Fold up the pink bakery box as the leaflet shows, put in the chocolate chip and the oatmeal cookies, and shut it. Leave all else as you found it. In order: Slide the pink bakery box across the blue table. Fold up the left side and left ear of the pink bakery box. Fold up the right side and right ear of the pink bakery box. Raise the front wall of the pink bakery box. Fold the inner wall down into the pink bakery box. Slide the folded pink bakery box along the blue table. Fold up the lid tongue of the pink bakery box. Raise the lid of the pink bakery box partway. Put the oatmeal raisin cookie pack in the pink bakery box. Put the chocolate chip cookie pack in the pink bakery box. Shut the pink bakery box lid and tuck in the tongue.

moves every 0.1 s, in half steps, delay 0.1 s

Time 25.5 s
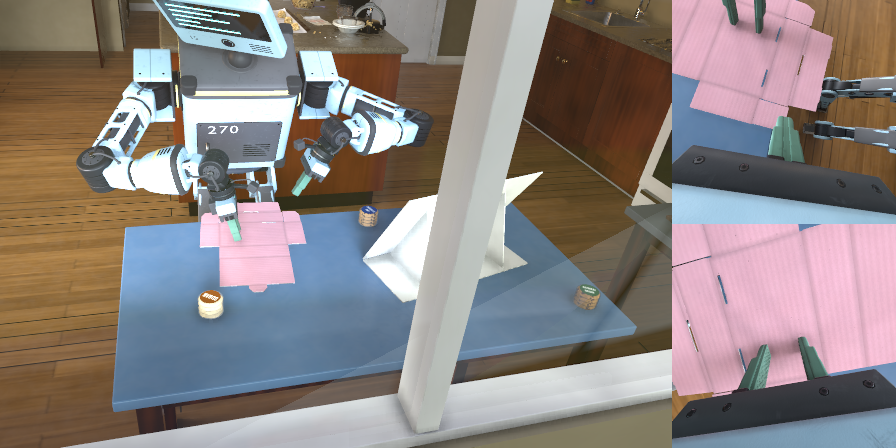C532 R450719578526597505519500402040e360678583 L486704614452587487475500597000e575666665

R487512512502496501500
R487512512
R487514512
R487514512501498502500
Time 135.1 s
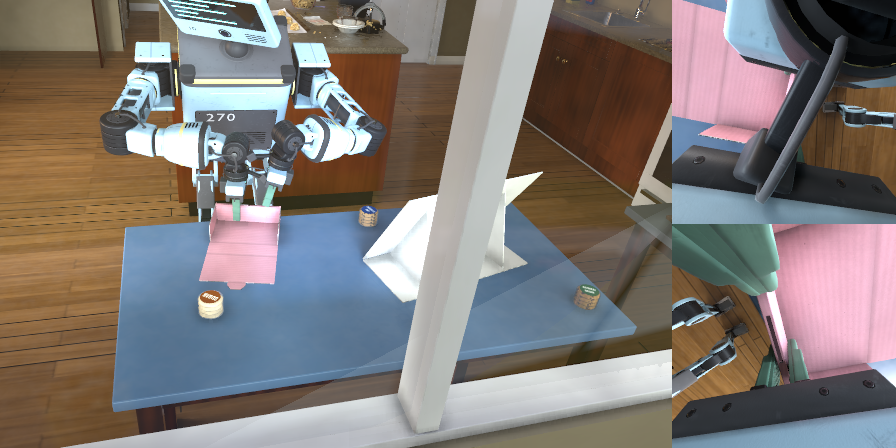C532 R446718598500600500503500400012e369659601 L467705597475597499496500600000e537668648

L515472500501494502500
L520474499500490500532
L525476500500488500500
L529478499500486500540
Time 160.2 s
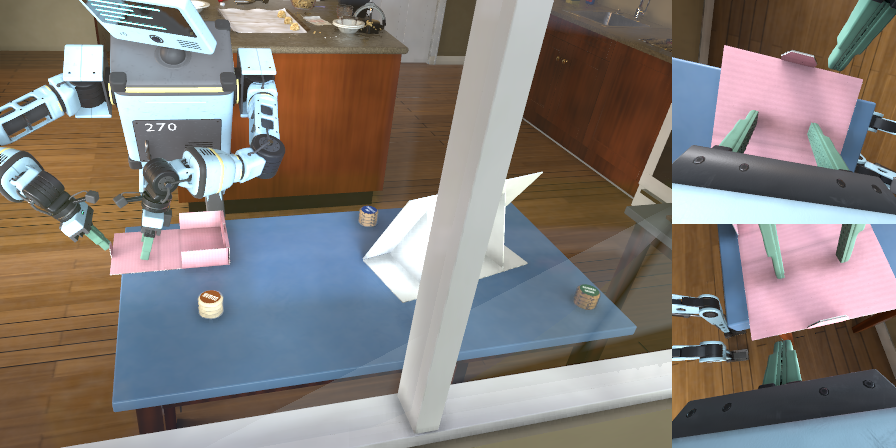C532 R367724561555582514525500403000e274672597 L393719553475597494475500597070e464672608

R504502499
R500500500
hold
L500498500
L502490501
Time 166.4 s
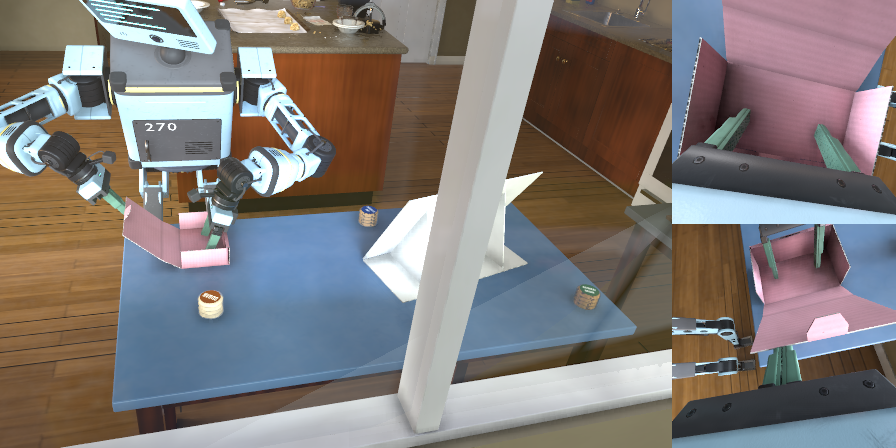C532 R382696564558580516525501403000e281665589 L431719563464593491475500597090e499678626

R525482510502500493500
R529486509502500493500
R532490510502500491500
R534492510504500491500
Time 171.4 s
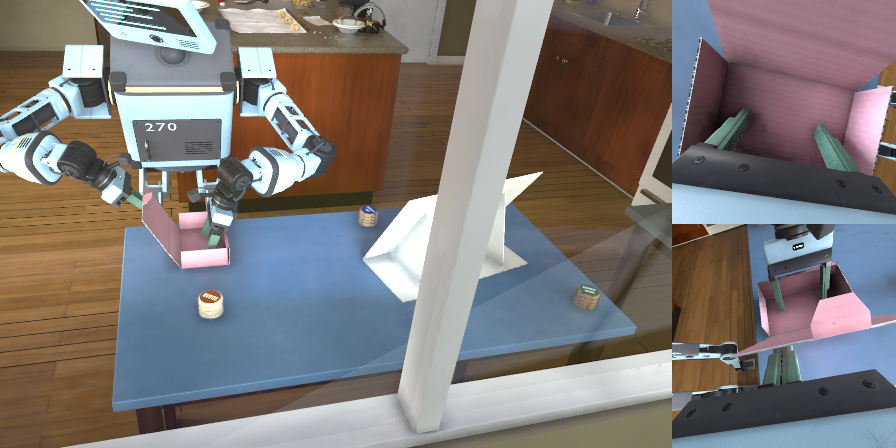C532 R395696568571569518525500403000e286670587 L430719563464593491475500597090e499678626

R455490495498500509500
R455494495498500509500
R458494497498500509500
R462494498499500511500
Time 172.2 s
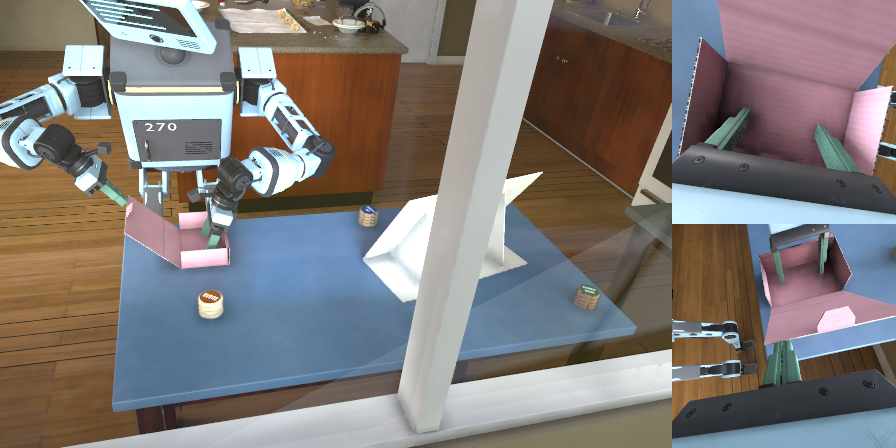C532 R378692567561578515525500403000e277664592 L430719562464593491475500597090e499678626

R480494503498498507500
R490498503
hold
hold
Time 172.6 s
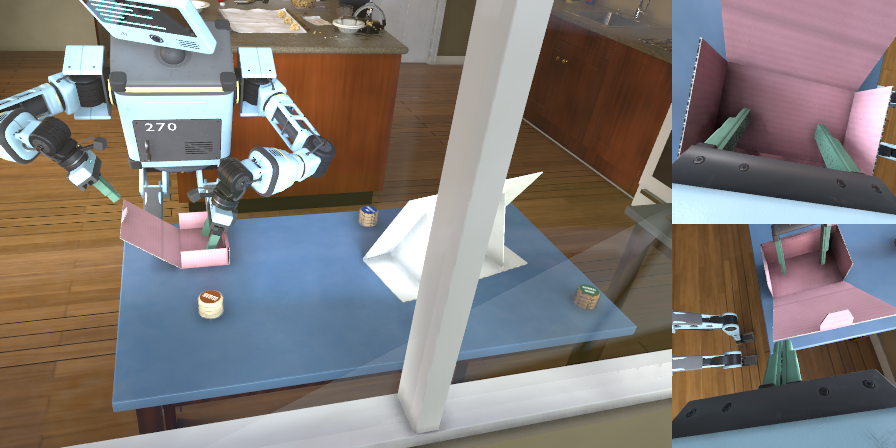C532 R374691568557581514525500403000e275662593 L430719562464593491475500597090e499678626

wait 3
R501502498
hold
hold
R499500498
hold
R492502500 L500504500
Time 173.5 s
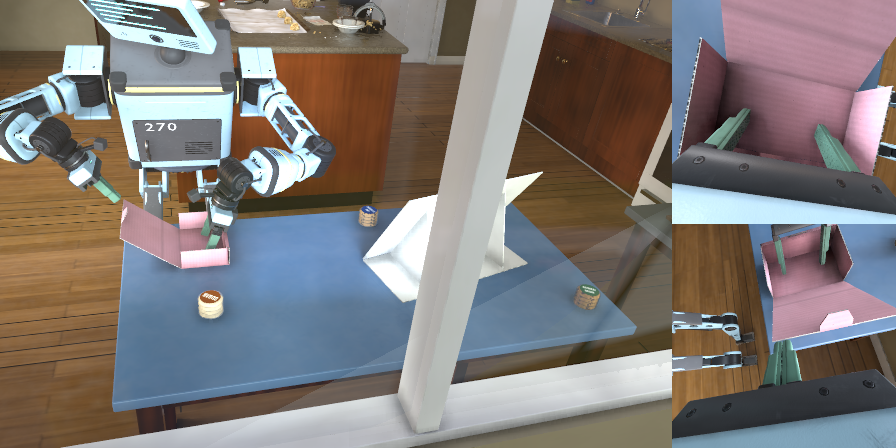C532 R374691568557581515525500403000e275662593 L430719562464593491475500597090e499678626

R477504506e477490516 L504490501
R463504510 L507476504
R458502513 L509466504
R460504515502502499500 L509464504
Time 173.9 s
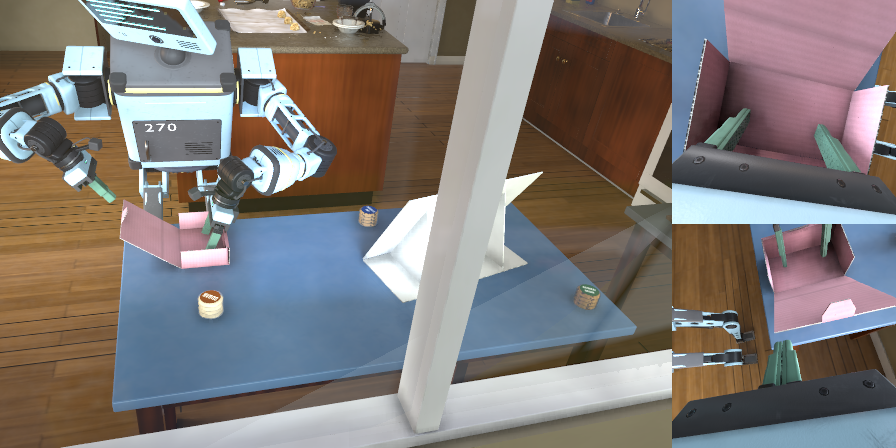C532 R371691568557581515525500403000e271661596 L431717563464593491475500597090e500677626

R465502509502506501500 L511460501
R469502508503510503508 L513454501
R471502508504514507500 L513452503
R471502508504518507504 L514458505501498502500
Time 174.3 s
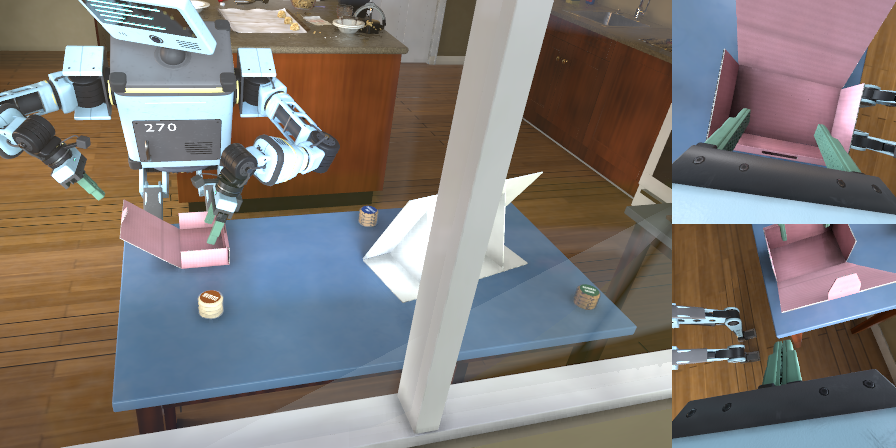C532 R362692571557581513521501402006e265659602 L434708563464593491475500597090e502673626

R470500510504520507500 L514470505501492502500
R468500513504520509505 L514480505500486500500
R470500512504520509500 L513480503498482501500
R470500510506520509505 L514478505498478501500
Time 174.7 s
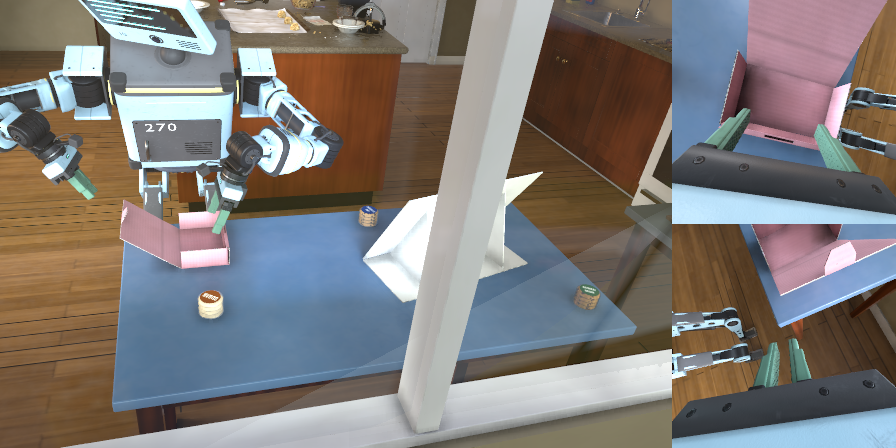C532 R356692573553584508507505400015e261657607 L436701564464593489469500595090e504670627

R466500511506522509500 L516478506500478500500
R466500511504522509505 L517480508500478500500
R468500513504522509500 L515482510500478500500e519486516
R468500513506524509505 L515482510500478500500
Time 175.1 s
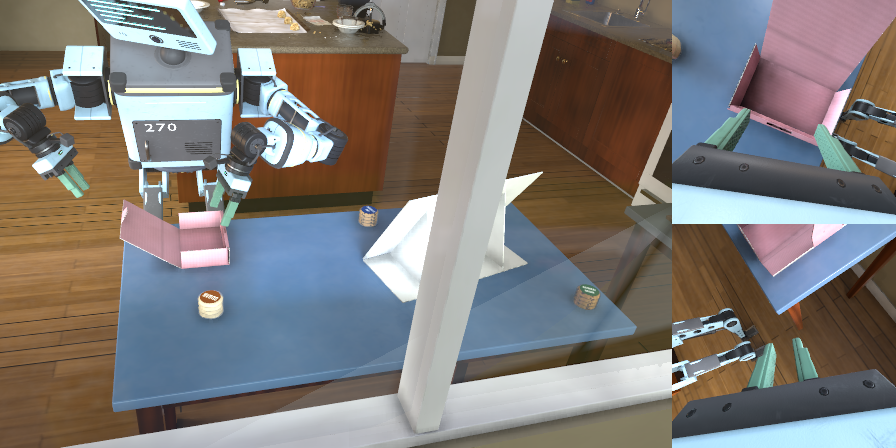C532 R349692576549587503490509401025e256655613 L440696565466593482454501589090e508669629

R468502513506524509500 L516482512500476500500
R468502513506524509506 L516484512499476502500
R470500512505524511500 L516482512499476502500
R471498510505524511505 L516482512500476500500
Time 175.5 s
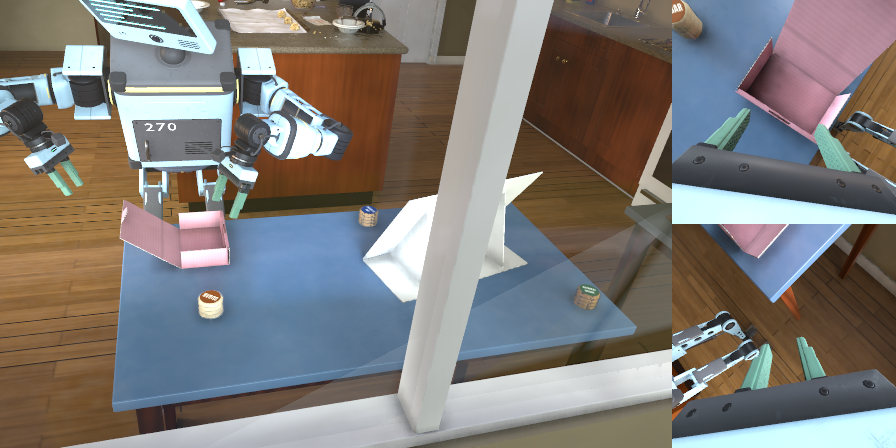C532 R343692578544590499475512404036e253652619 L443693568469592477441501581090e511666633

R472498511506524509500 L514482515500476500500
R472498511506524509505 L512484515500476500500
R474498511507524511500 L513486517500476500500
R473498509505524511506 L513488519498476501500
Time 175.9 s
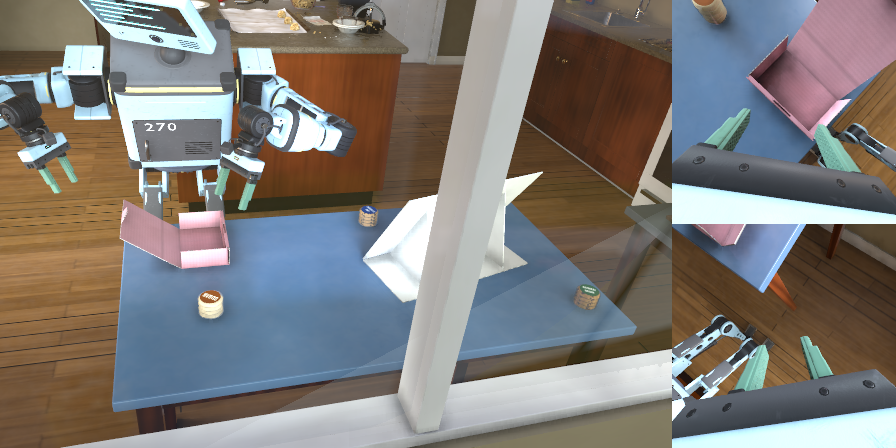C532 R337692581537593496457513411046e251650624 L446689571473592471428501569090e514665635

R473500509505524511500 L514490521498478501500
R474500511506524509505 L514492521501478502500
R478500510506524509500 L514490521501476502500
R480498509507524511505 L512490524500476500500
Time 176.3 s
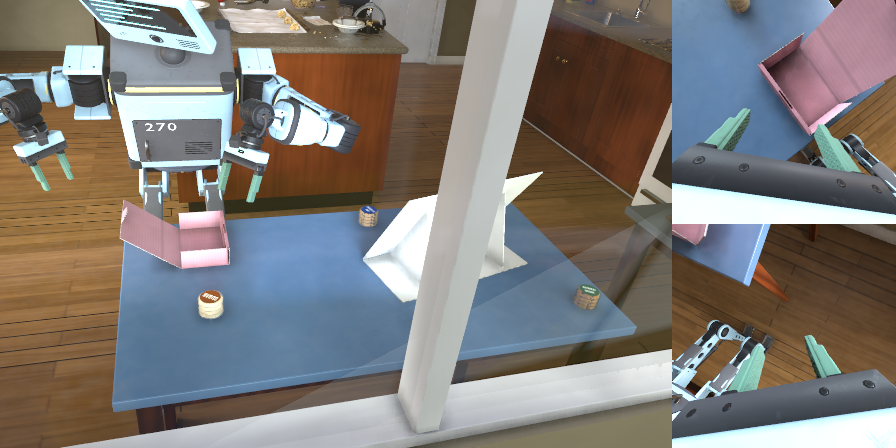C532 R330692583528596494438513422057e250649627 L449686575479592466415501553090e517664639

R484496508505522511500 L510492524500476500500
R484496508504522509505 L510492524500478500500
R484496508506522509500 L513494526500478500500
R483494507506522509505 L513494526498478501500
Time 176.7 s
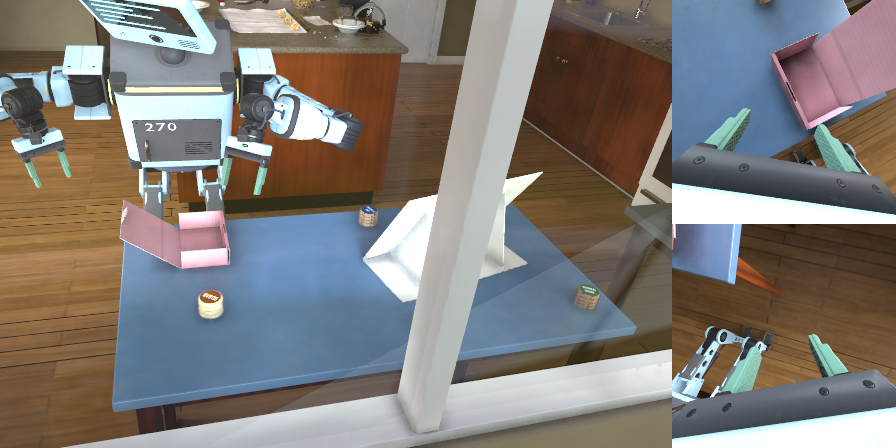C532 R327691585520598494425511435067e250648627 L452684580485591462407501538090e519663641

R487494505504522509500 L509494525498480501500
R489496505504522509504 L509494525500480500500
R491496504504520507500 L508496523501480502500e509488510
R491494504504518507504 L509498525501480502500
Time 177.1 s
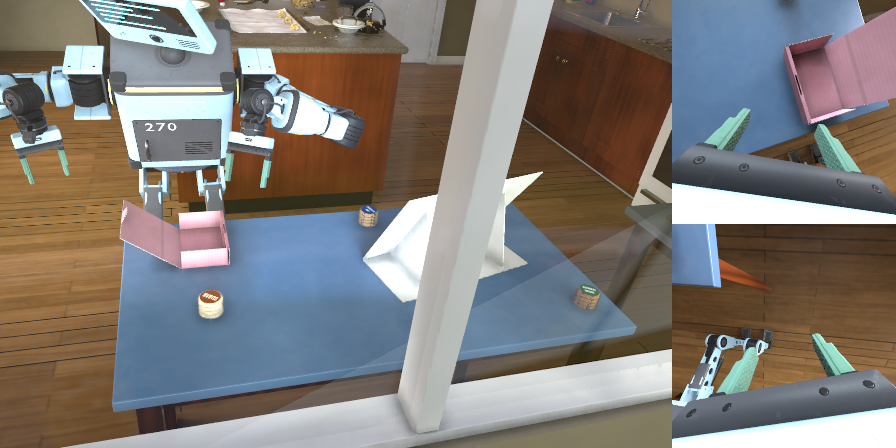C532 R324690586514599495416509447076e250648626 L454683585490591459403501525090e521662644

R491494504506518507500 L509498527500482500500
R493494504506518507504 L510498524500482500500
R495494503504518507500 L510498524500484500500
R497494503504516507503 L509498525500484500500
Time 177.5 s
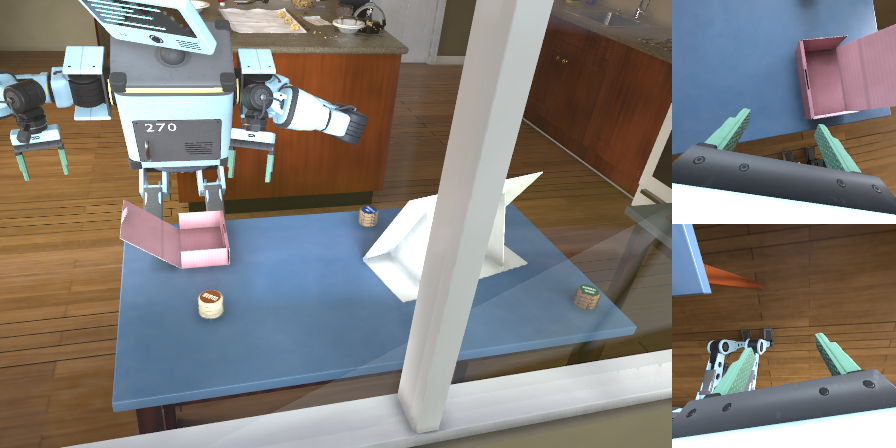C532 R322689587508600497409506459084e251649624 L456682591496591458401500510090e522660646

R497494503504514507500 L506498521500486500500
R496494501503514505503 L505500519500486500500
R498494501503514505500 L505500519500488500500
R500496500503510503500 L504500515500490500500
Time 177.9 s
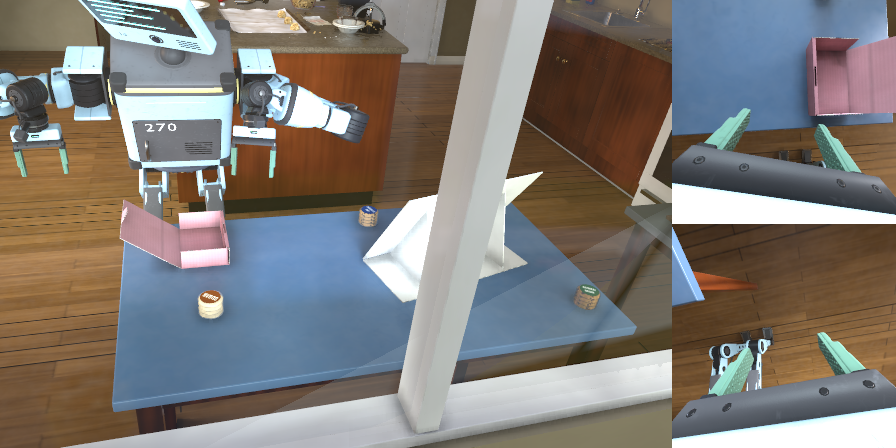C532 R321687588502600499404502472090e252650621 L458682596501591458400500497090e523660648

R500498500501504502500
hold
hold
hold
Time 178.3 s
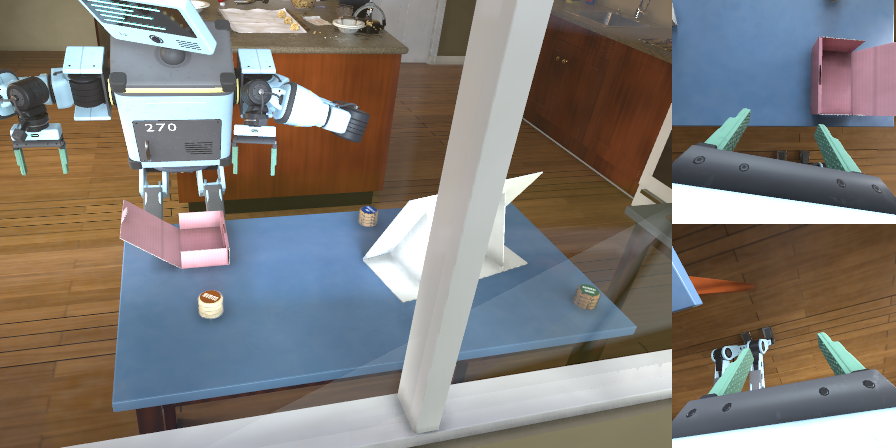C532 R321687588500600500403500476090e253650620 L458682598503591458400500493090e523659648

hold
B500502500
B501503500
B501505500
B501507500
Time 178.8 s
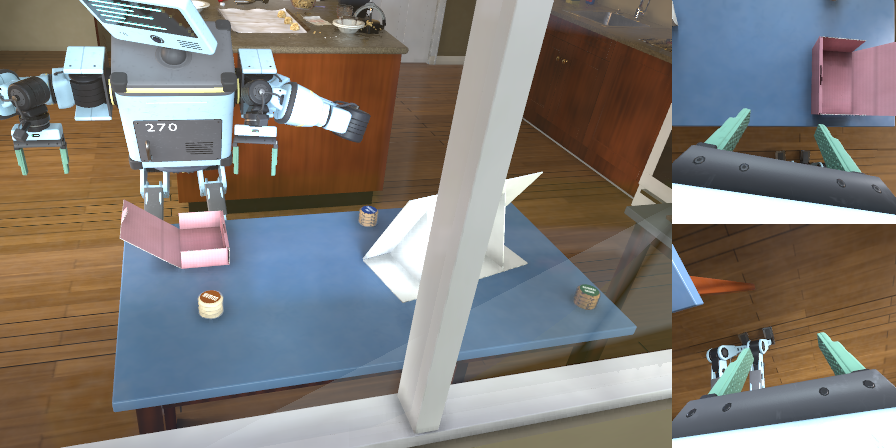C532 R322687588500600500403500476090e253650620 L459682598503591458400500493090e524659648

B501509500
B502510500
B503512500
B503514500
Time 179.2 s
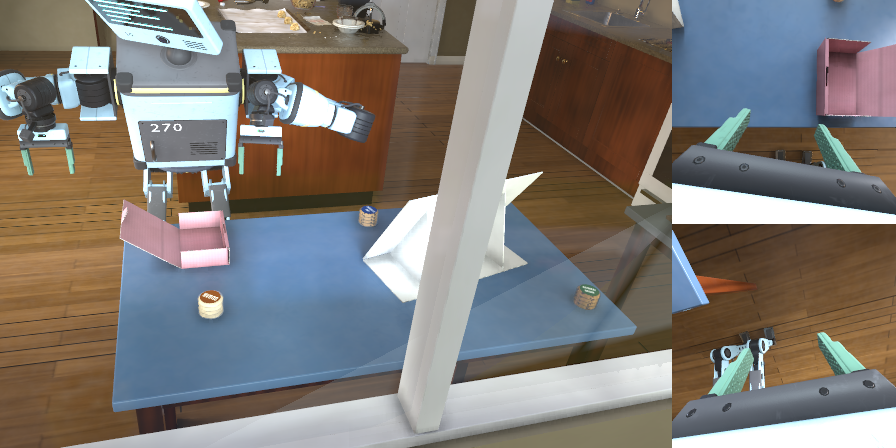C532 R326687588500600500403500476090e257650620 L463682598503591458400500493090e528659648

B503515500
B503517500
R500500500 B503519500
B503520501
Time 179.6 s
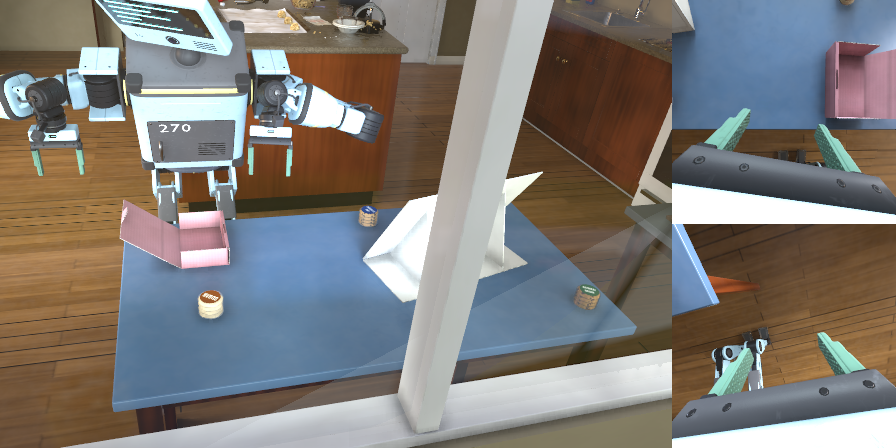C532 R332687589500600500403500476090e263650621 L470682599503591458400500493090e534659649

B504521501
B505523500
L500500500 B505525500
B505526500
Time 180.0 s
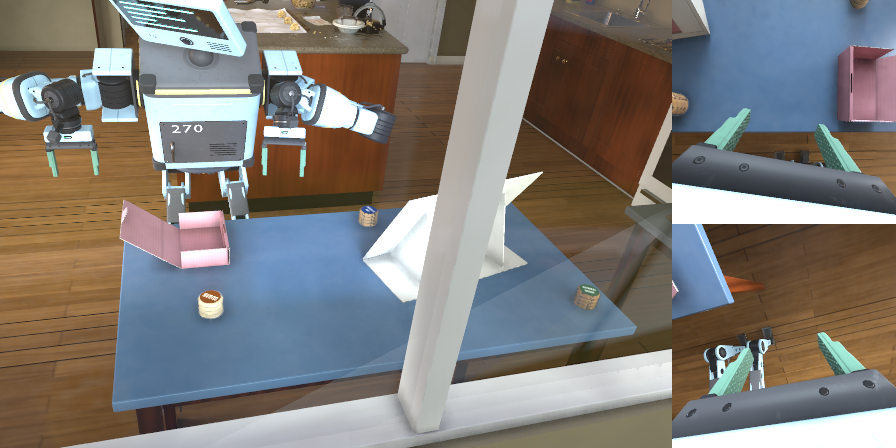C532 R342687589500600500403500476090e273650621 L479682599503591458400500493090e543659649

B505527500
B505529500
B505530501
B506531501
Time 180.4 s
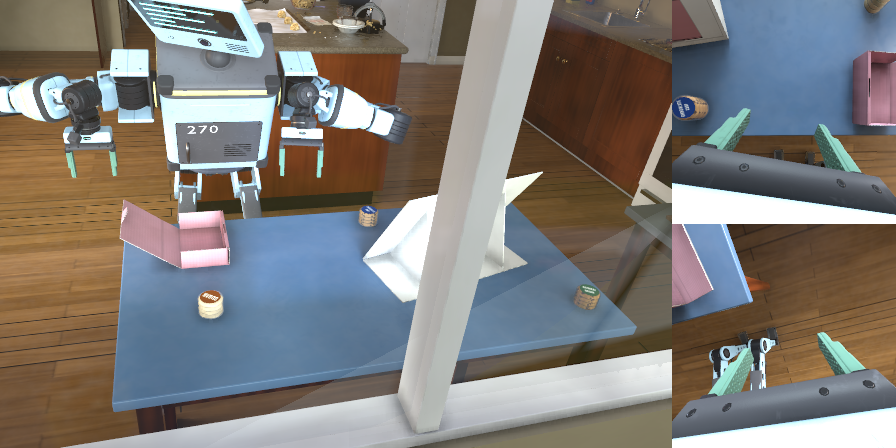C532 R353687590500600500403500476090e285650622 L490682600503591458400500493090e555659650

B506532500
B506533500
B506534500
B507536500
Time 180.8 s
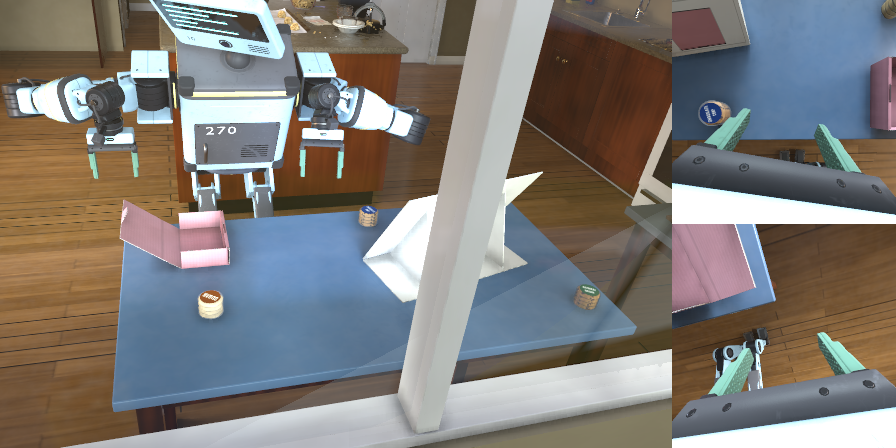C532 R367687591500600500403500476090e299650623 L504682601503591458400500493090e569659651

B507537500
B507537501
B507537501
B507538500
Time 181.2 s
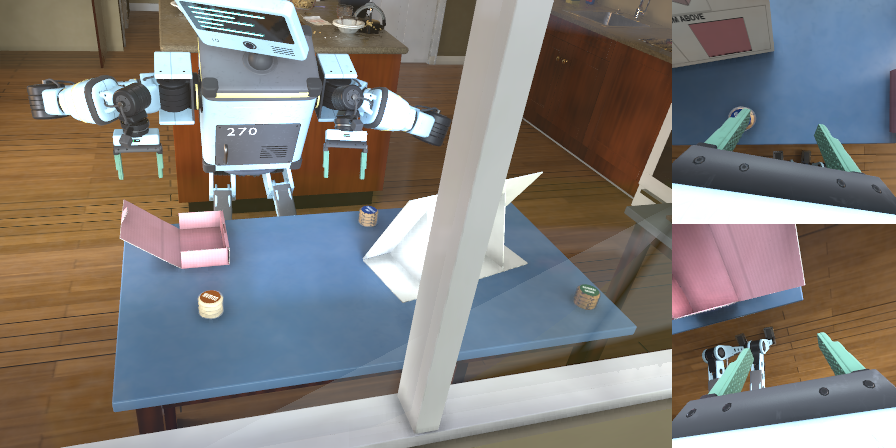C532 R383687592500600500403500476090e315650623 L520682602503591458400500492090e585659652

B507539500
B507540500
B508541501
B508541501
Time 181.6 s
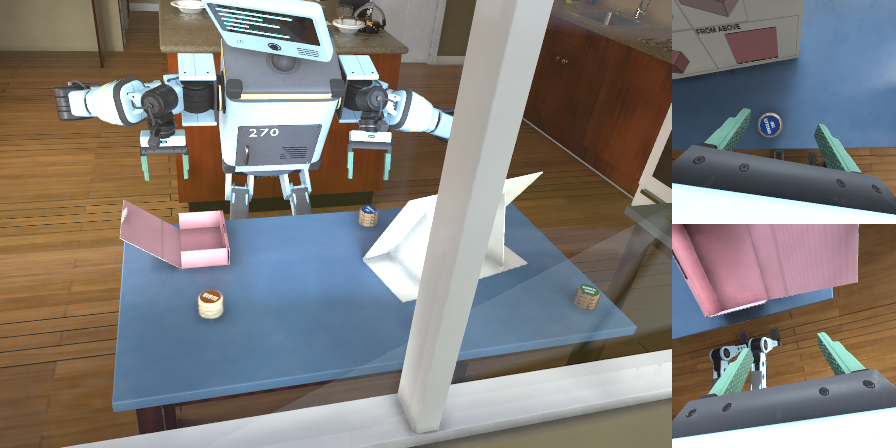C532 R400687593500600500403500476090e332650624 L537682603503591458400500492090e602659654

B508541500
B507541500
B507541500
B508542501
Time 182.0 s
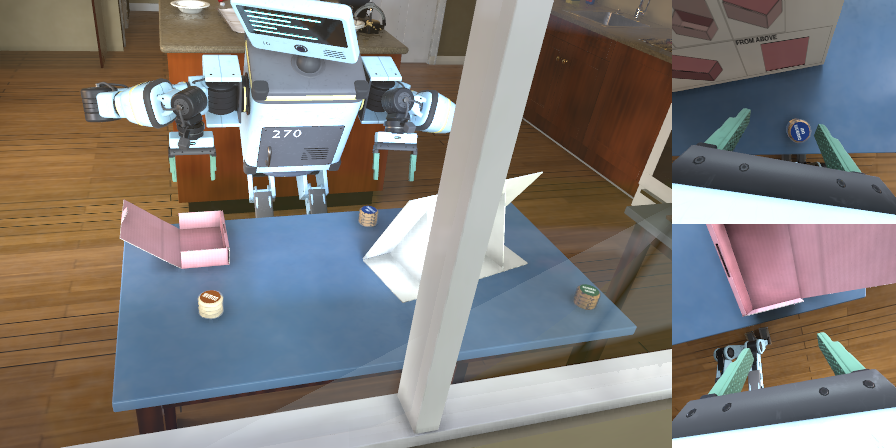C532 R420687594500600500403500475090e350650625 L557682605503591458400500492090e620659655

B508542500
B508542500
B508541500
B508541501
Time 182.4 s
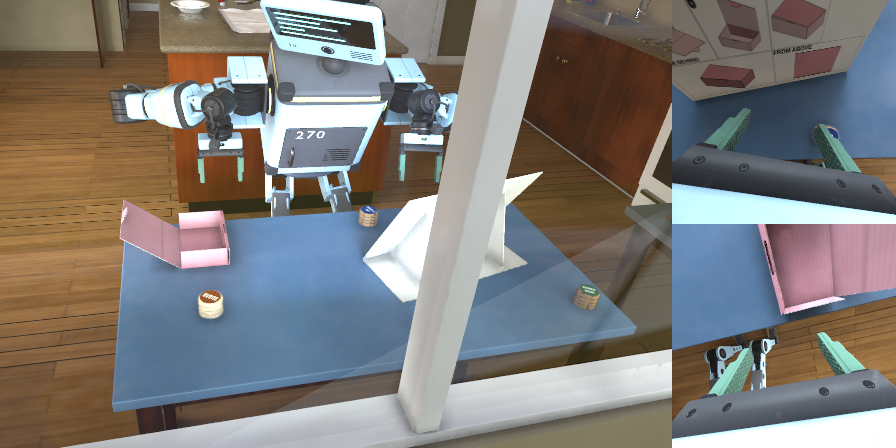C532 R436687595500600500403500475090e368650627 L574682606503591458400500492090e638659656

B507541501
B507541500
B507541500
B508540500
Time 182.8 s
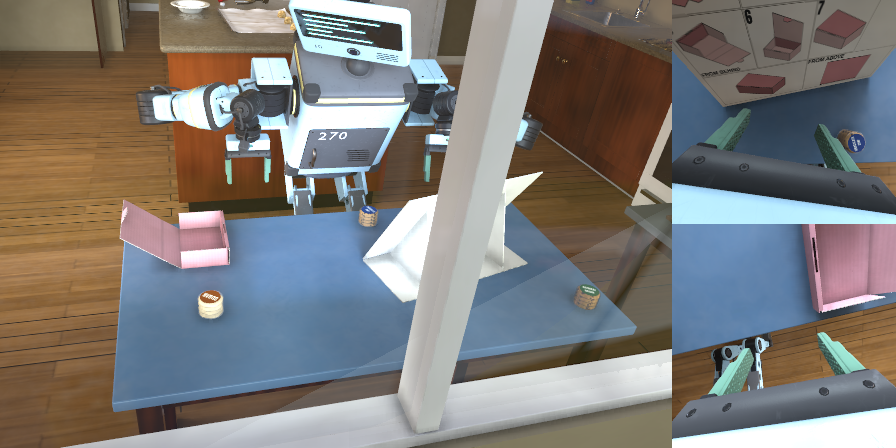C532 R454687596500600500403500475090e386650628 L592682607503591458400500492090e656659658

B508539501
B507539501
B507538500
B507537500
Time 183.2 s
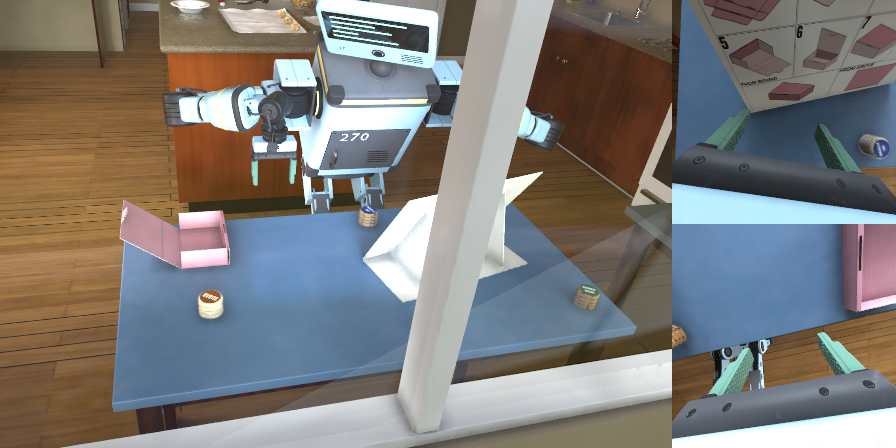C532 R472687597500600500403500475090e403650629 L609682608503591458400500492090e674659659

B507537500
B506536501
B506535500
B506534500
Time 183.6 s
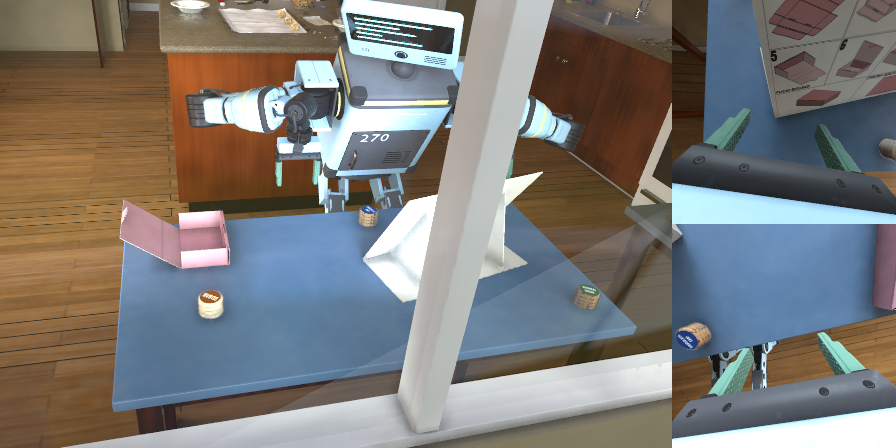C532 R490687599500600500403500475090e419650630 L627682610503591458400500492090e690659661

B506533500
B506532501
B506530501
B506529500
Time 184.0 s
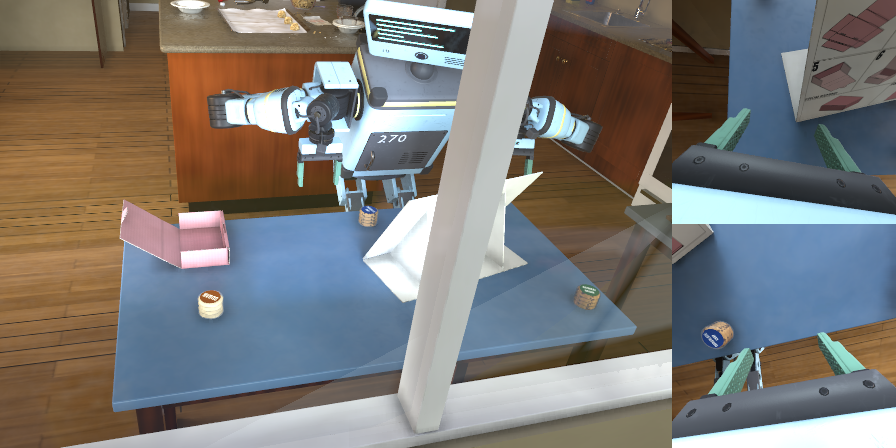C532 R504687600500600500403500475090e434650631 L641682611503591458400500492090e704659662

B505528500
B505527500
B505525500
B505524500
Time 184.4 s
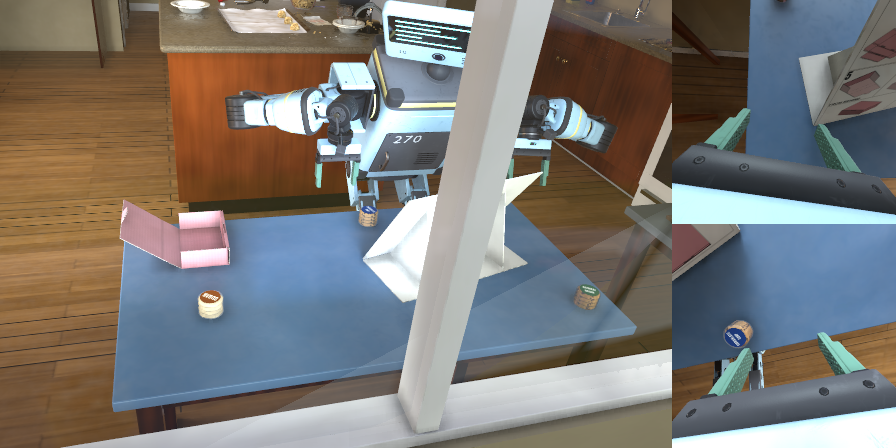C532 R516687601500600500403500475090e446650632 L653682612503591458400500492090e717659663

B504523500
B503521501
B503519501
B503517500
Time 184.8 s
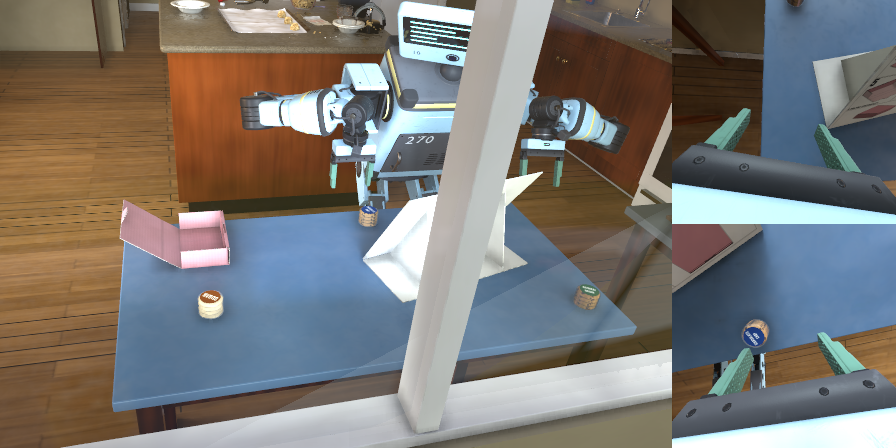C532 R526687601500600500403500475090e456650632 L663682613503591458400500491090e727659664

B503516500
B503515500
B503513500
B502511500
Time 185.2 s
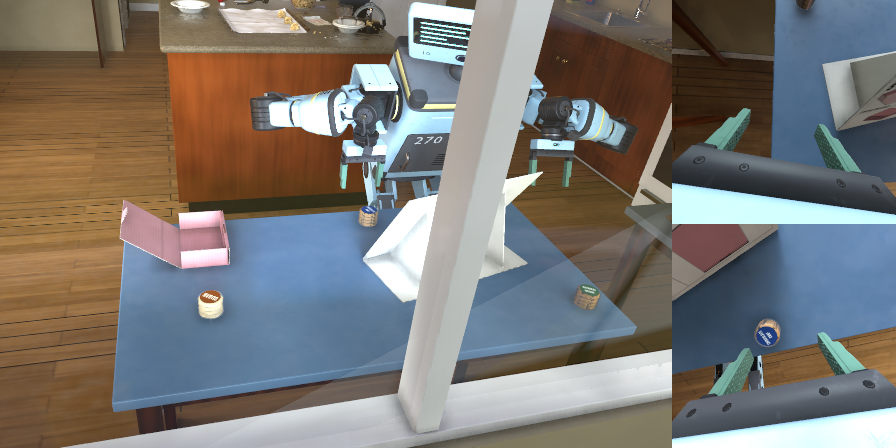C532 R533687602500600500403500475090e464650633 L670682613503591458400500492090e734659664

B502509500
B502508500
B501506500
B500504500
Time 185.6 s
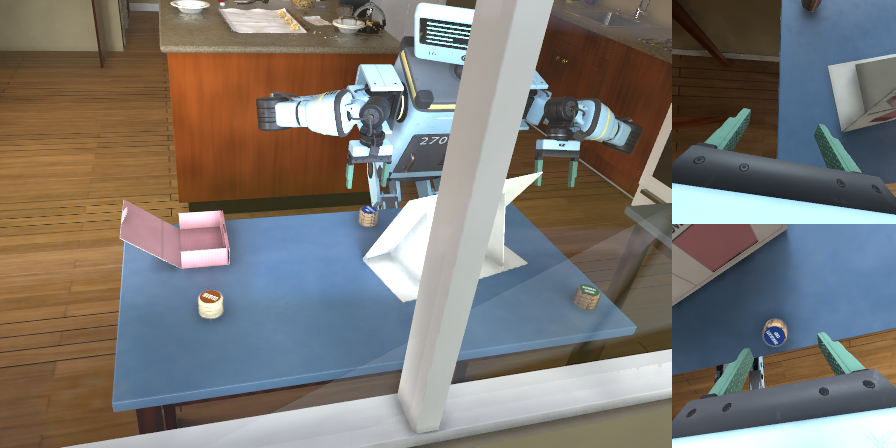C532 R537687602500600500403500475090e468650633 L674682614503591458400500492090e738659664

B500503500
hold
hold
hold
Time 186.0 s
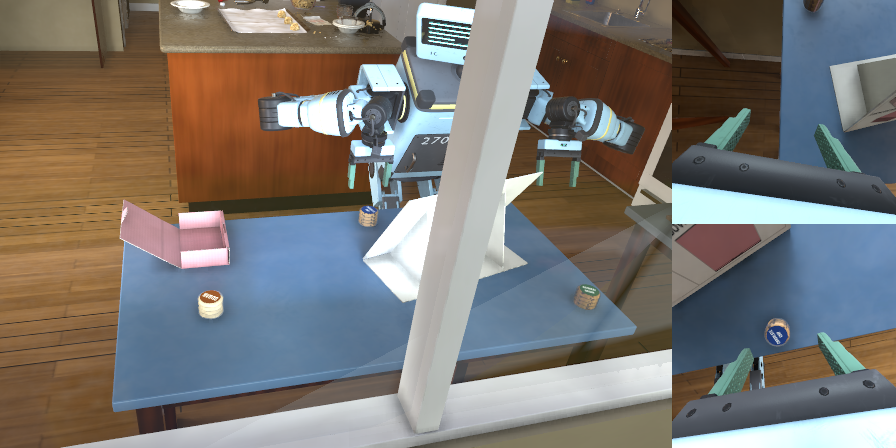C532 R538687602500600500403500475090e469650633 L675682614503591458400500492090e739659665

hold
R501506502 L501500481
R503512503502500501497 L502500460
R505518505504500501500 L502502446498500501500
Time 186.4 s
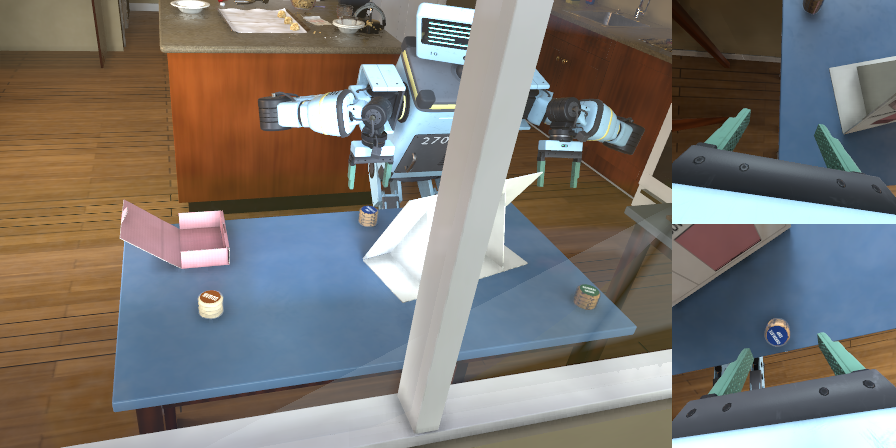C532 R538687602500600500403500475090e469650633 L675682612503591458400500492090e739659664

R506520507504500501500 L503502439
R507522511504502501500 L506504436498502499500
R507524511504502501497 L506504436
R506526509504500501500 L503504433498500499500
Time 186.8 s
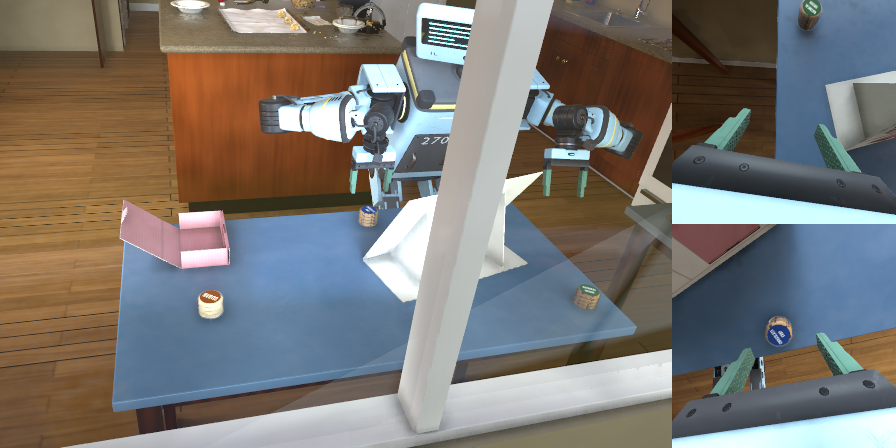C532 R539692604499600504403500476084e470651632 L676683598503590457400500492090e736661659

R506526507504500501500 L502504427496500499500
R506524507504500501500 L502506423
R504526507504500501496 L506508420e477498469
R504528507504502501500 L507508417496500501500e478496471
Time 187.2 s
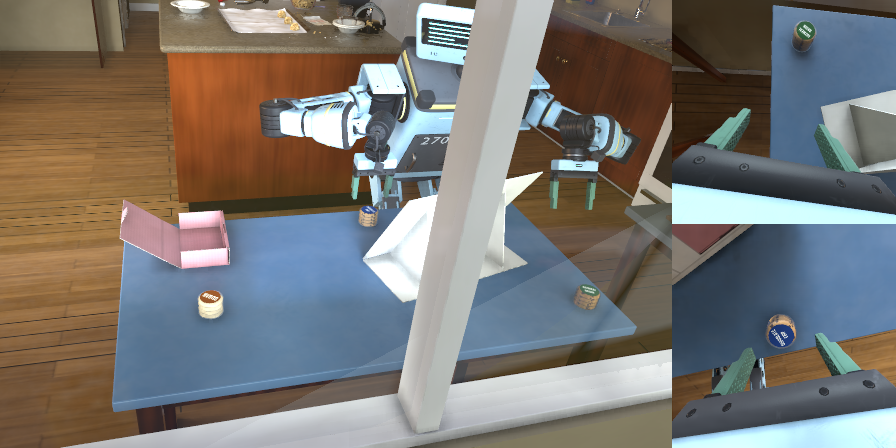C532 R540697606499600507403500476080e470653631 L676684582504590456400500493090e731662652

R502528508506502500500 L506508414496502499500
R502528506 L504512414496502499500
R501528502 L500516419
R501528502 L499520424
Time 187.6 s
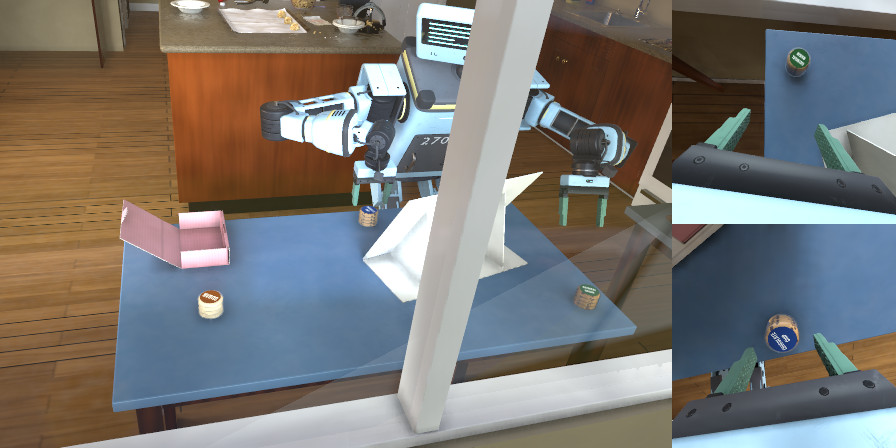C532 R541704607498599510403501477080e471654631 L677686564503589454400500493090e725662645

R499528502 L500522428
R501530502 L500524428
R501528502 L498528430
R501526502 L495530435
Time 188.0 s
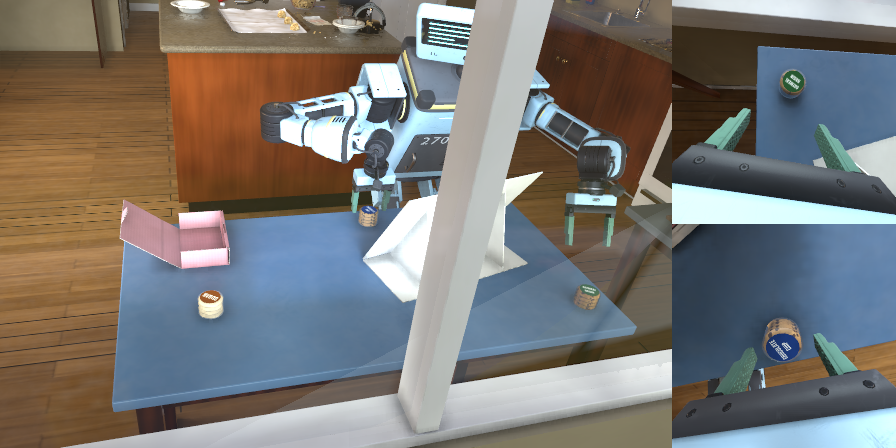C532 R541710607498599510403501476080e470656631 L677691549503589454400500494090e716663637

R501524502 L497532441e459498471
R501524502 L498532445
R500522500 L499530449
R500518500 L496528453
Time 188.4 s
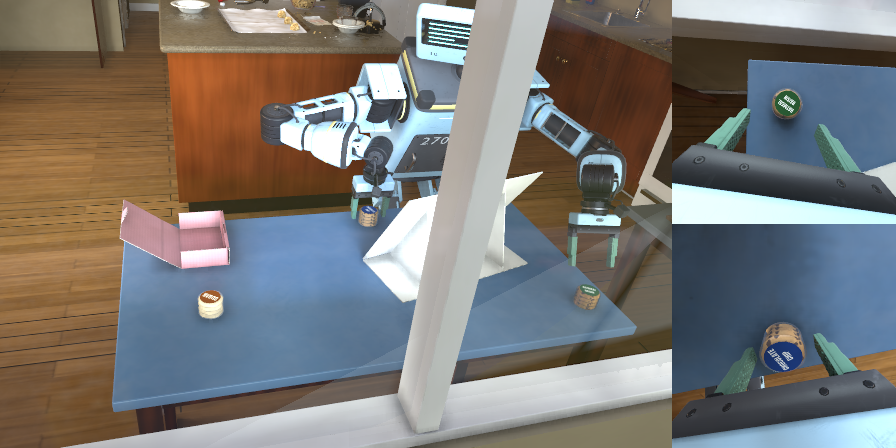C532 R541715608498599510403501476080e470657631 L676698536503589454400500494090e707663631

R500514500 L496524462
R500508500 L498514478
hold
hold
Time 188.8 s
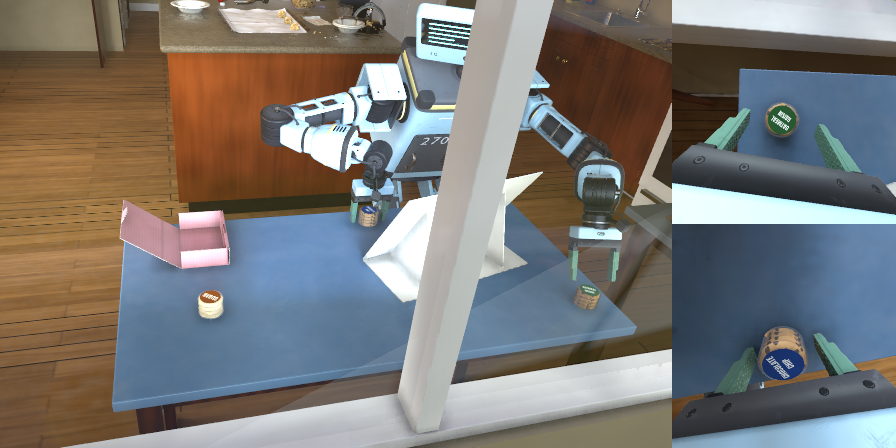C532 R541718608498599510403501476080e471658631 L675702529503589454400500494090e699663627

hold
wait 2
L499510498500500500497
L498518494
L498526492500500500497
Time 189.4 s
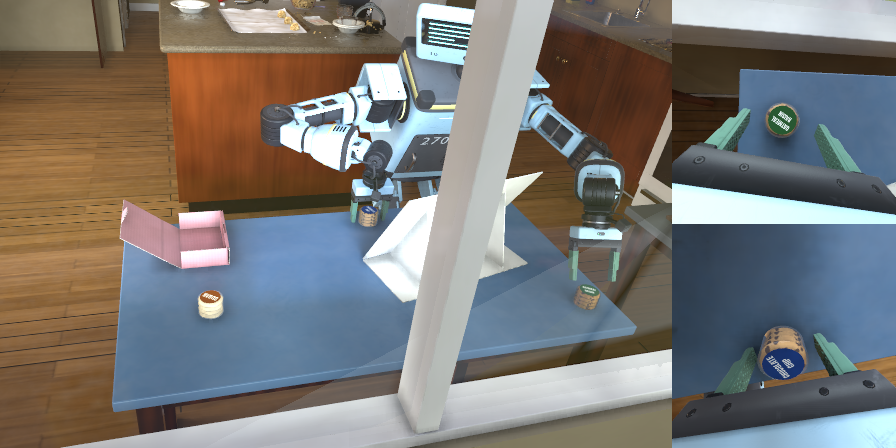C532 R541718608498599510403501476080e471658631 L676703529503588453400500493088e699663627

L500528492500500500494
L500534494
L500534494498500501497
L501534496
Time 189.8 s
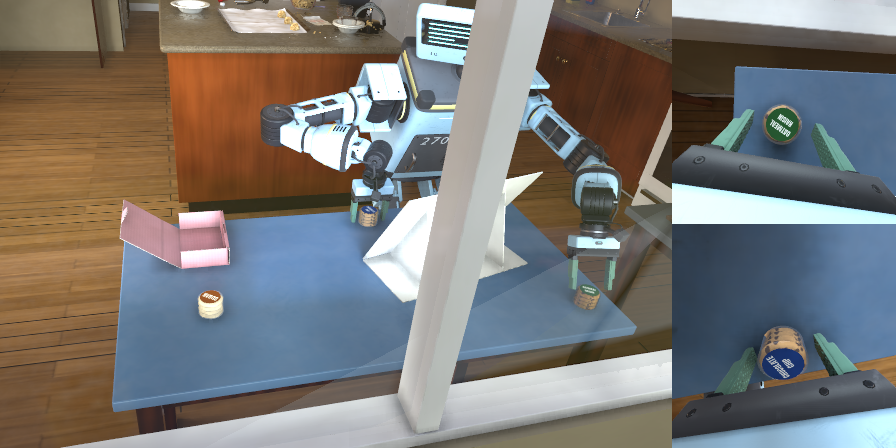C532 R541718608498599510403501476080e470658631 L675709528503589454400500494081e696666627

L501530496
L501526496
L501522496
L499514498
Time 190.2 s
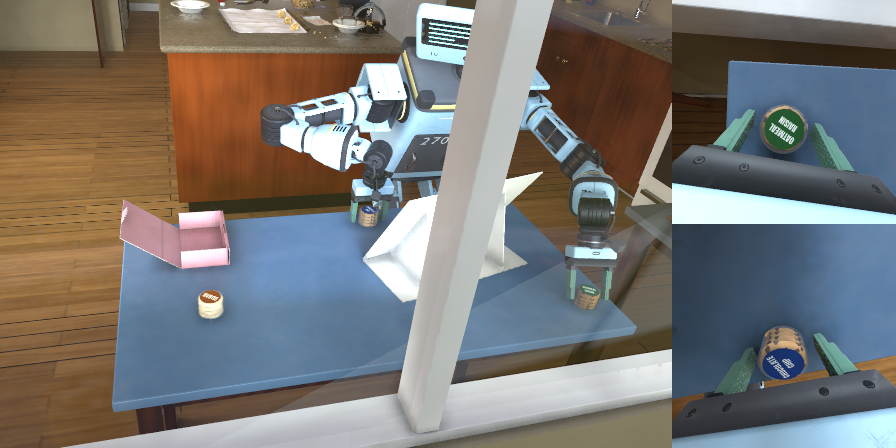C532 R541718608498599510403501476080e471658631 L676716527503588453400500494078e695669627

L499504498500500500497
L500500500500500500497
hold
hold
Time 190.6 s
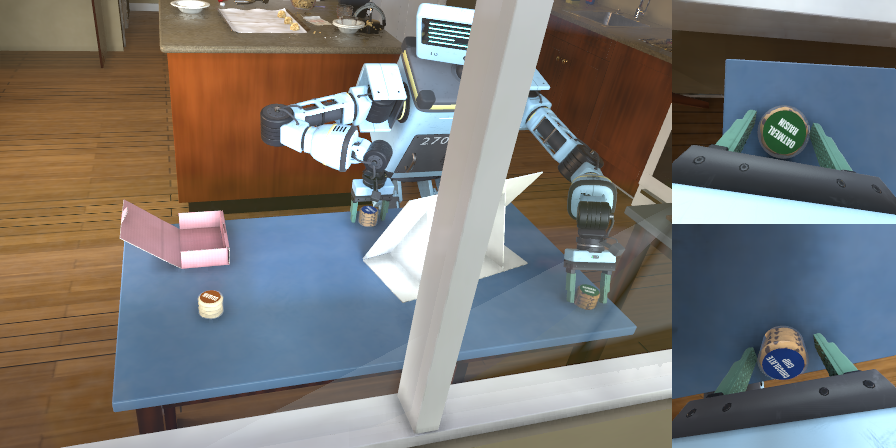C532 R541718608498599510403501476080e471658631 L676717526503588453400500494075e694670627

hold
R500500500500500500497 L500500500500500500497
hold
L500500500500500500497
